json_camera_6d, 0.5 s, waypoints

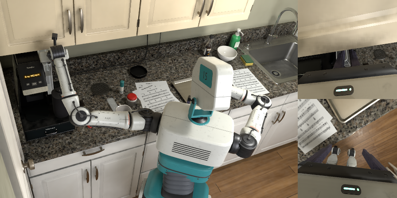R 285 97 1889, -12 72 69, 97 25 -9, 128. L -507 -203 1660, -40 1 92, 90 -19 39, 20. Base. Camera 1402, 12 -71 -69
{"right": {"position": [0.285, 0.097, 1.889], "rotation": [0.233, -0.654, 0.719, 0.965, 0.246, -0.090], "gripper": 0.128}, "left": {"position": [-0.507, -0.203, 1.660], "rotation": [-0.175, -0.983, -0.060, 0.902, -0.185, 0.391], "gripper": 0.020}, "base": [0.000, 0.000, 0.000]}

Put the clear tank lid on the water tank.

{"right": {"position": [0.286, 0.097, 1.889], "rotation": [0.233, -0.655, 0.719, 0.965, 0.246, -0.089], "gripper": 0.128}, "left": {"position": [-0.473, -0.193, 1.599], "rotation": [-0.076, -0.997, 0.007, 0.931, -0.068, 0.359], "gripper": 0.035}, "base": [0.000, 0.000, 0.000]}
